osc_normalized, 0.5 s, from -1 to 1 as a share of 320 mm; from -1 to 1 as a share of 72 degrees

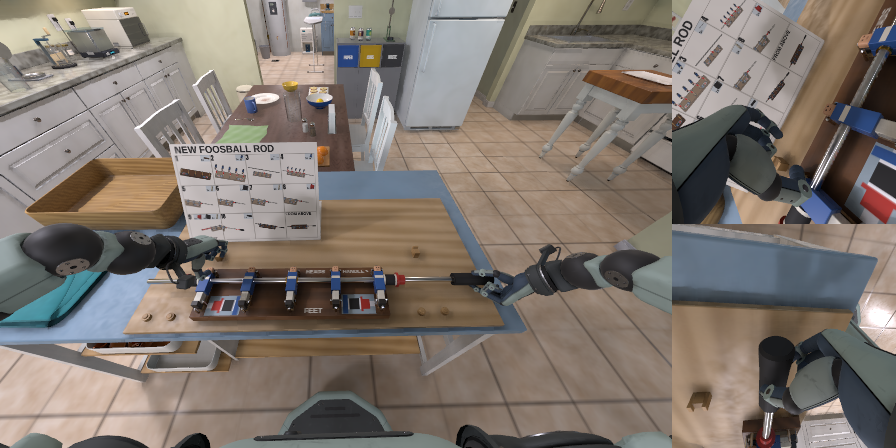R 412 -372 882, 58 74 -33, -48 -2 -88, 13, tips 14 21 104, 13 57 105, 5 38 53, -8 37 47. L 439 284 936, 0 0 -100, -94 34 0, 24, tips 13 -14 91, 14 -65 91, 6 -36 63, -8 -34 55. Base. Camera 132 -5 1410, 68 -1 -73, -2 -100 0

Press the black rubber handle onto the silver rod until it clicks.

[0.000, 0.004, 0.000, 0.000, 0.000, 0.000, 0.99, 0.000, 0.000, 0.000, 0.000, 0.000, 0.000, 0.000, 0.000, 0.000, 0.000, 0.000, 0.000, 0.000, 0.001, 0.000, 0.000, 0.000, 0.000, 0.39, 0.000, 0.000, 0.000, 0.000, 0.000, 0.000, 0.000, 0.000, 0.000, 0.000, 0.000, 0.000, 0.000, 0.000, 0.000]
